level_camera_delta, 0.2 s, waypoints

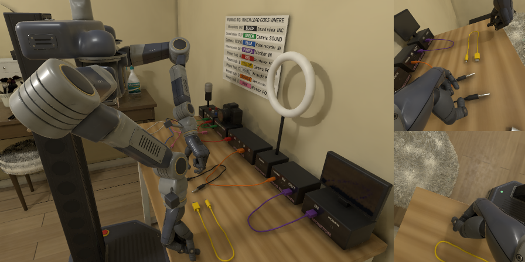R -3 542 422, 69 71 -16, -72 64 -25, 0, tips 30 55 118, 19 39 121, 6 45 63, -10 43 56, -22 42 51. L -16 531 763, -19 97 -18, -72 -1 69, 10, tips 17 -29 106, 17 -65 108, 7 -44 74, -10 -40 66, -21 -39 60. Base. Camera 567, 0 43 91, 100 0 0

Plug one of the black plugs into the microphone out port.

R500499500500500501500t491522487i506475482m500500500r499500499l501500501 L493504494499509500501t500501500i500500500m500500499r500499499l500500500 B500500500
